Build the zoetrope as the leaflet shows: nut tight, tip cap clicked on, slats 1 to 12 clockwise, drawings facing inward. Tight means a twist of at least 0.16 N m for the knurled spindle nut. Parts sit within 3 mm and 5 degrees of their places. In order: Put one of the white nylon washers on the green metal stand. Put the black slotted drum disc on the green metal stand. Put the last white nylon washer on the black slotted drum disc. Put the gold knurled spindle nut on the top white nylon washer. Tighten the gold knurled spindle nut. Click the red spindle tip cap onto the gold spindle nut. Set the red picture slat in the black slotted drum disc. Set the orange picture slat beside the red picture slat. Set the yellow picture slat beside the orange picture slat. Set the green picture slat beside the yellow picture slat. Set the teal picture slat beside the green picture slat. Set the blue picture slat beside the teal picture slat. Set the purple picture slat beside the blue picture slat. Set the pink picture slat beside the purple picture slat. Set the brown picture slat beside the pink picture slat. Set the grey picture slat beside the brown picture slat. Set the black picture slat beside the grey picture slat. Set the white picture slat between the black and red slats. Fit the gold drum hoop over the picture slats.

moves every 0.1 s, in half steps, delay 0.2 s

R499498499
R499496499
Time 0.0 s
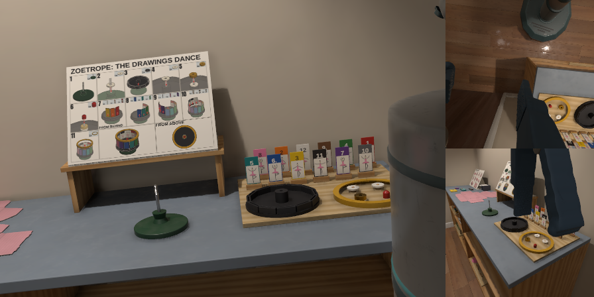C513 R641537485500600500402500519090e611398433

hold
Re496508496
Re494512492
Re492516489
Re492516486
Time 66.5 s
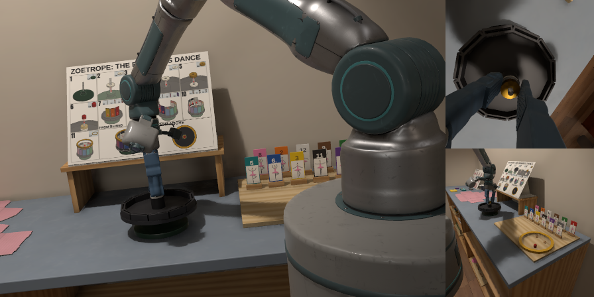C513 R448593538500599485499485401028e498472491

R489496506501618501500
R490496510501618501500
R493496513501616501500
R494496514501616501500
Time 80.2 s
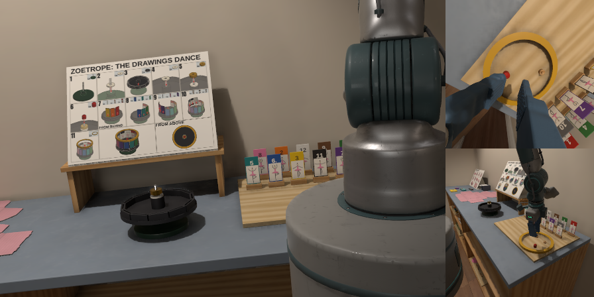C513 R586598548488597523457474586024e580453493

R501546496
R503526497
R504516499
R503506500
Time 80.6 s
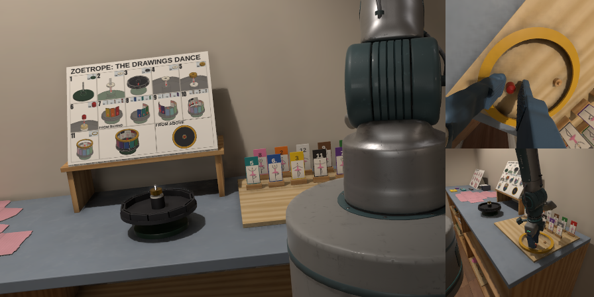C513 R587611548488597523457474586024e583461500

hold
hold
R499500499500500500486
hold
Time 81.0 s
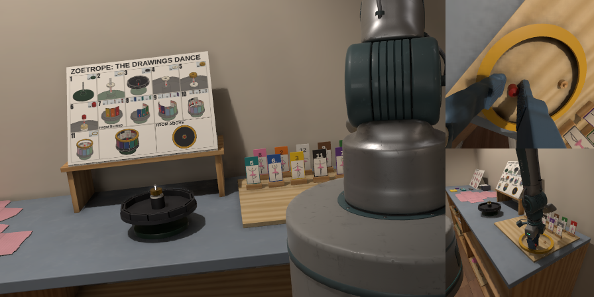C513 R587612548488597523457474586023e583461500

hold
hold
hold
R497498497500500500495
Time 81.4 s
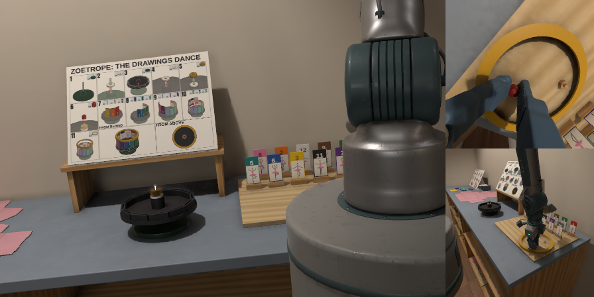C513 R587612548488597523457474586015e583462501

R497498497500500500504
hold
R499498499
hold
hold
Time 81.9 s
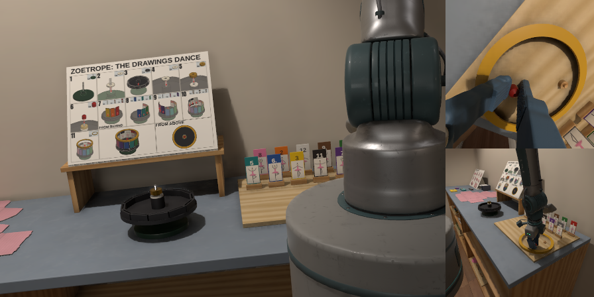C513 R587612548488597523457474586015e583462501

hold
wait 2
R497494497
R497488497
R499482499
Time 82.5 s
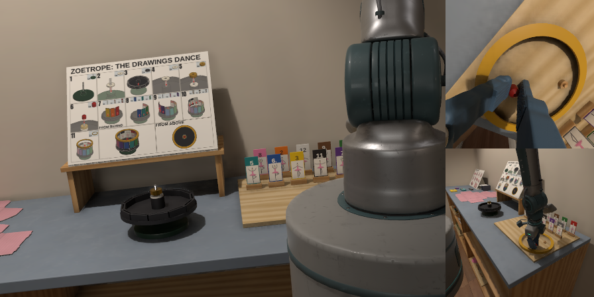C513 R587612548488597523457474586014e583461500

R500476497
R500462497
R497444497
R497422497
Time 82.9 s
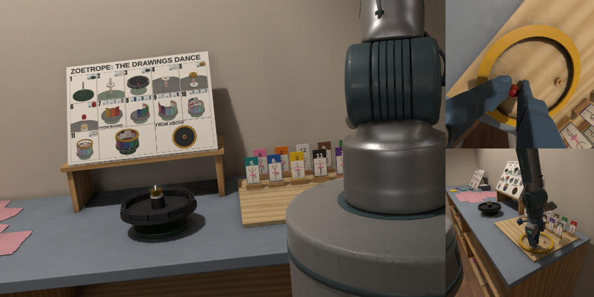C513 R587607548488597523457474586014e582458498

R497410497
R499414499
R499430499500500500500
R499452499
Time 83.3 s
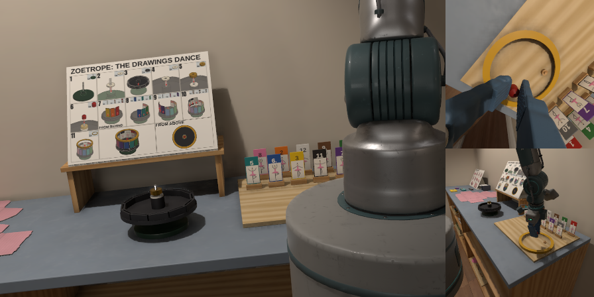C513 R587591548489597523457474586014e578447487

R499470499
R499484499
hold
hold
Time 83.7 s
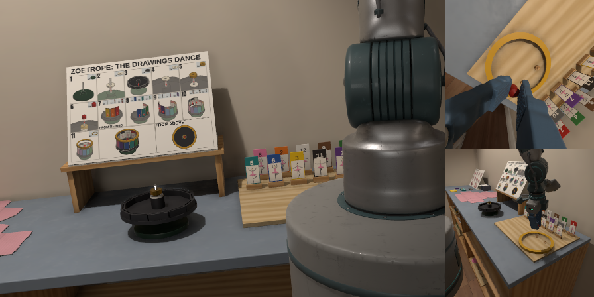C513 R587584547489597523457474586014e577443482

hold
R482496499500496500500
R459494499500488500500
R422490496501476499500
R393488494501466501500
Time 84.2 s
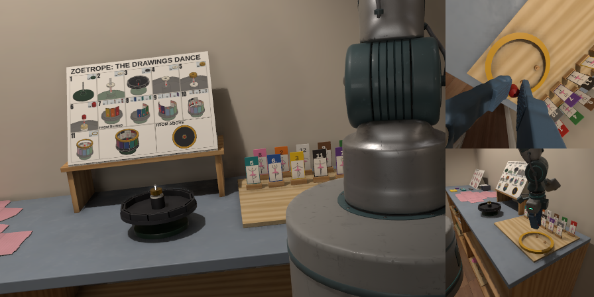C513 R585583548488597523455474585014e575442482

R368486493501460501500
R357484493500458503500
R353484491500456503500
R353484491500454503500
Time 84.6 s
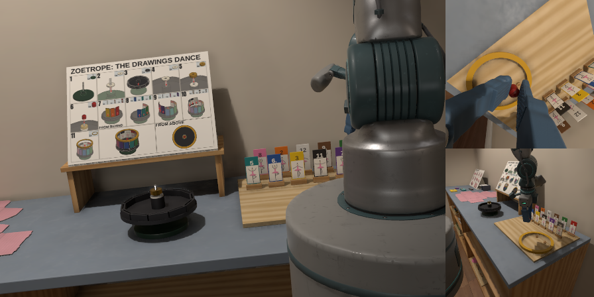C513 R563581547484597520436474572014e563440481

R354484493500454503500
R356484491500454503500
R354486490500454506500
R354488490500456506500
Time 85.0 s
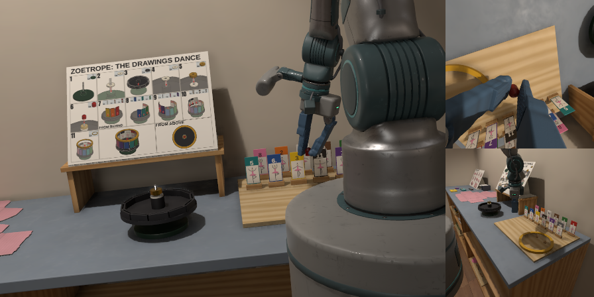C513 R533579545478597514416474548014e550440481

R354490493499456504500
R356492491500454503500
R356494491500454503500
R356496491499454504500
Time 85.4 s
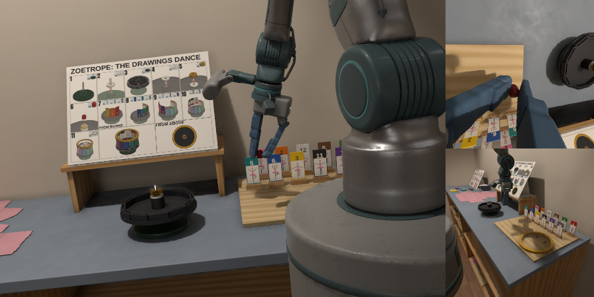C513 R503577543474596506406473520014e537442482

R357496493499456504500
R357498493500456506500
R364498491500458506500
R376502491500458503500
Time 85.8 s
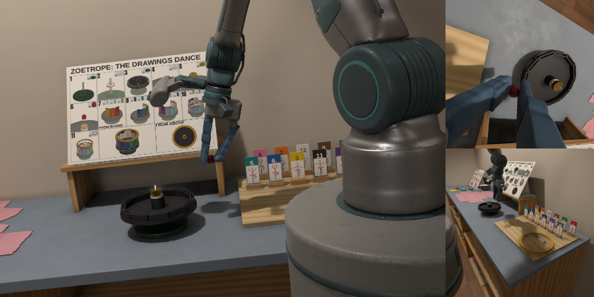C513 R473577542473596497404473489014e522449485

R401514494500462503500
R426526494499468504500
R460528497499478504500
R484522499500486503500
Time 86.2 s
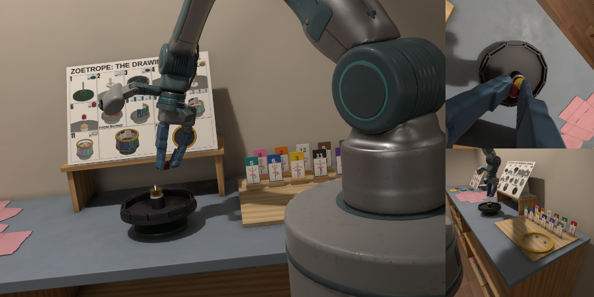C513 R450579540474596489412472462014e510459488

R499510499
hold
hold
hold
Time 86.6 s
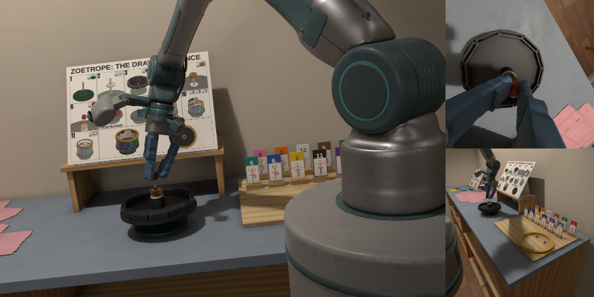C513 R446583540474596486416471455014e508462490

hold
R504498499
R506498497
hold
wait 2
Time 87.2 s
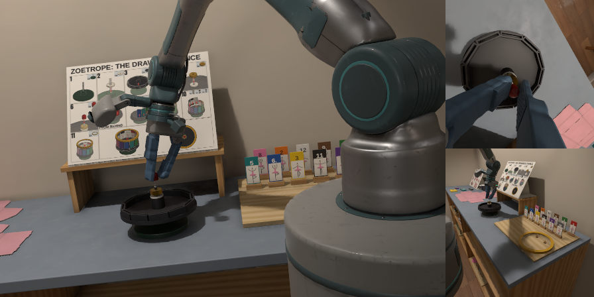C513 R446583540474596486416471455014e508462490

R501502499
R501508499
R501512499
R501510499
R501510499
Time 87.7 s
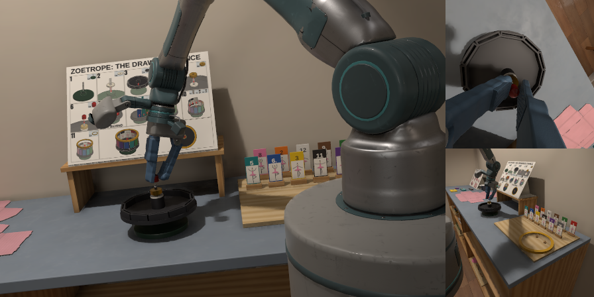C513 R446585540474596486416471455014e507463490

R501510499
R501506499
R503504497
hold
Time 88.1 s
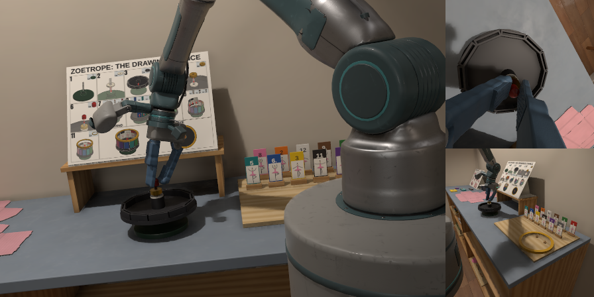C513 R446587540474596486416471455014e507464491

hold
R504500499
R503504500
R503508500
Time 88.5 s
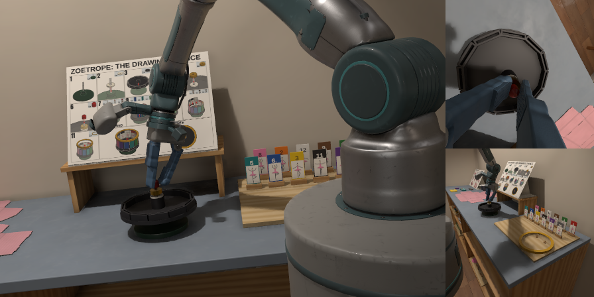C513 R446588540474596486416471455014e507464491

R501508499
R501510499
R501510499
hold
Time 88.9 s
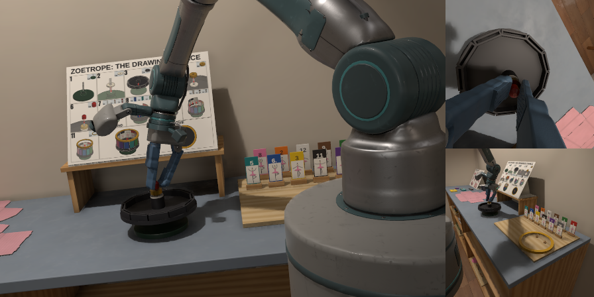C513 R446589540474596487416471455014e506465492

hold
R503502497
R503494497
R503492497
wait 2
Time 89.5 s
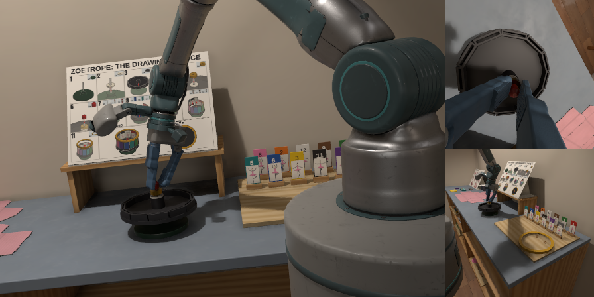C513 R446588540474596486416471455014e507465491

R503494500
R503498500500500500514
R503498500500500500509
hold
hold
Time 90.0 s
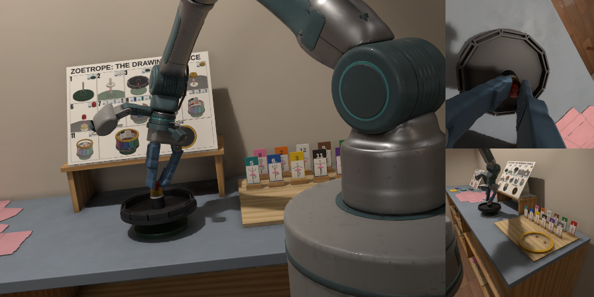C513 R446588540474596486416471455017e507465492

R503496497
R500484497
R500462497
R501428499501496499500
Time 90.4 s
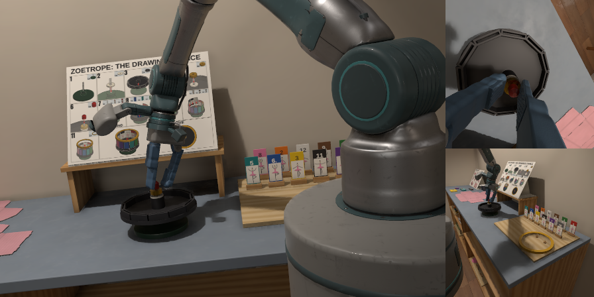C513 R446588540474596486416471455023e507464491

R513406501501492499491
R551418520503484497500
R595450538503476494500
R622484551503472492500
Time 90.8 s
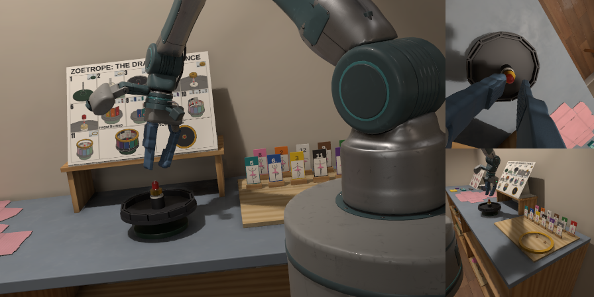C513 R450572542476596486418472450020e512457487

R629504555504474493500
R630512554503474494500
R633512554503476494500
R633512554504476493500
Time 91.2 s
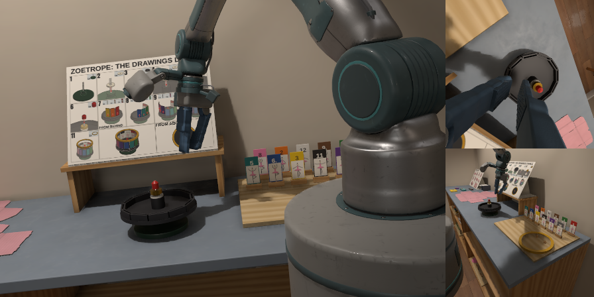C513 R475571553483597485428477434014e522456492

R633512554507476493500
R631512555506474494500
R631512555506474494500
R631514555506476494500
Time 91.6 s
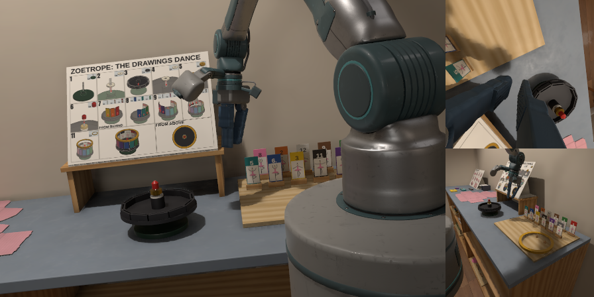C513 R501574565488598486440482422014e533458499

R631514555506476494500
R633512557507476496500
R631512558507476496500
R630512557508476494500
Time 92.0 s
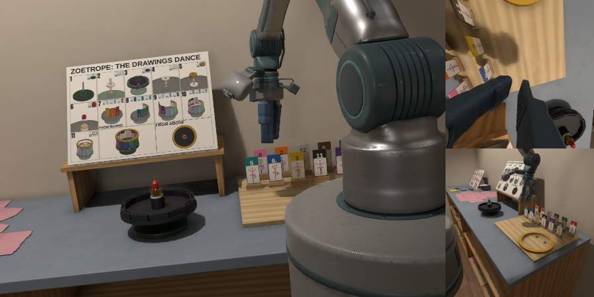C513 R528577577493599488454486412014e544462505

R630514557508474494500
R630514557507474496500
R630514557507476496500
R630512557508476497500
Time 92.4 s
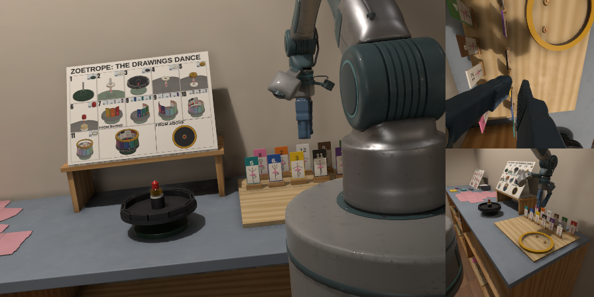C513 R554580589497600492471491405014e556469511

R629512555508476497500
R623512552508478497500
R612512550508478497500
R593510542507482499500
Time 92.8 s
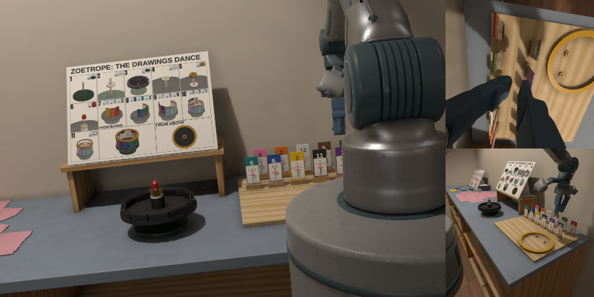C513 R581582601499600496487496401014e569480516

R574508534506486497500
R548506523504490499500
R528502511504494499500
R513498504
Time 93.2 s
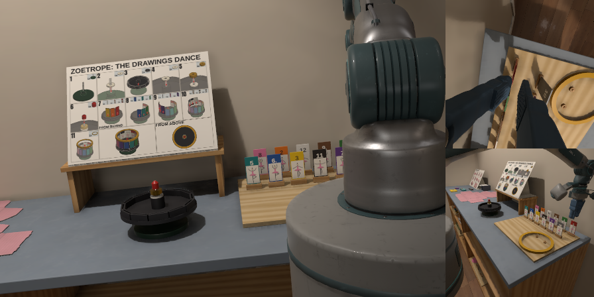C513 R597584608499600499498499400014e577491520

hold
hold
hold
R497498497
hold
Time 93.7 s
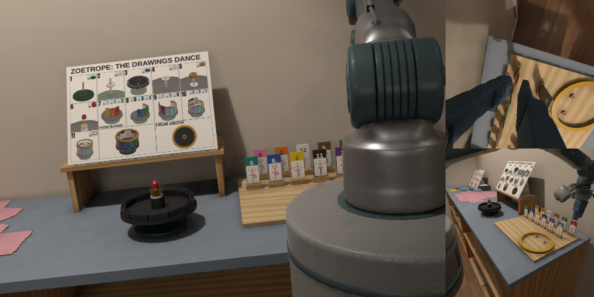C513 R598584609500600500499500400014e578492520

R494498497
R492498497
hold
R497496497
hold
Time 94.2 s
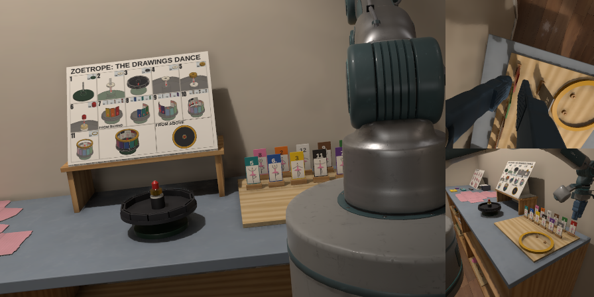C513 R598585609500600500499500400014e577492520

hold
R499510499
R499528499
R497552500
R497566503
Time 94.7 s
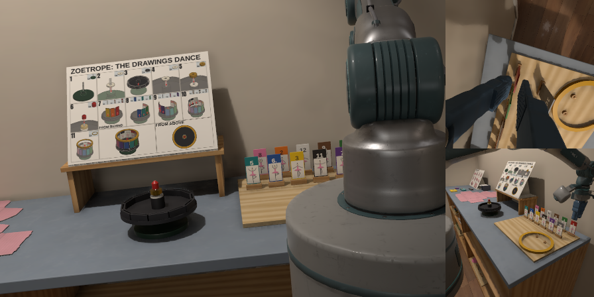C513 R598587609500600500499500400014e578494520

R497560503
R499540501
R499518499
hold
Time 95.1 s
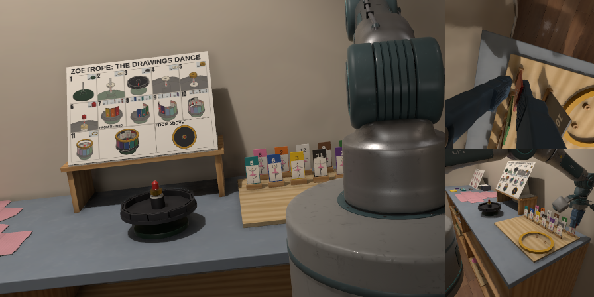C513 R598599610500600500499500400014e578502523

R499500499
R499496499500500500485
hold
hold
